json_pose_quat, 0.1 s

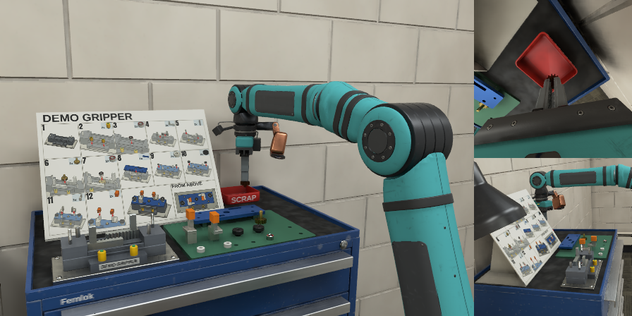R 784 -106 61, 0 0 -100, 76 -65 0, 7. Camera -133 594 323, 79 -58 -18, -59 -81 1
{"arm": {"position": [0.784, -0.106, 0.061], "rotation": [0.002, -0.909, -0.417, 0.001], "gripper": 0.007}}

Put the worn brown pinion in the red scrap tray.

{"arm": {"position": [0.784, -0.105, 0.058], "gripper": 0.000}}
